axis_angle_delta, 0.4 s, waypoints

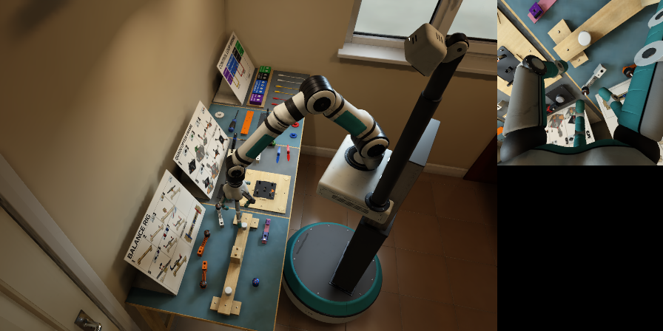R 457 357 146, 0 0 -100, 93 37 0, 70, tips 0 -43 147, 117 -38 125, 25 34 147, -25 35 147, -112 -36 129. Base. Camera -18 1058 1378, 33 -56 -76, -86 -52 1

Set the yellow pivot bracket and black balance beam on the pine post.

position: 8.4 -12.3 -0.2; rotation: -0.25 -0.07 0.97 2.1; gripper: 7.1; index: 0.0 0.0 0.0; middle: -0.1 0.0 0.0; ring: 0.0 0.0 0.0; little: 0.0 0.0 0.0
